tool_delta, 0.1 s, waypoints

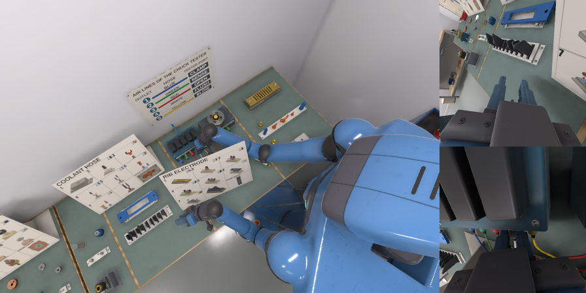R -175 1111 358, -38 91 -16, 75 40 52, 16. L -243 1052 -13, -79 57 -20, 39 74 55, 27. Base. Camera 1157, -4 94 33, 100 5 0

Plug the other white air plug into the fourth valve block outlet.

R512499502502500500484 L500500499 B500500500
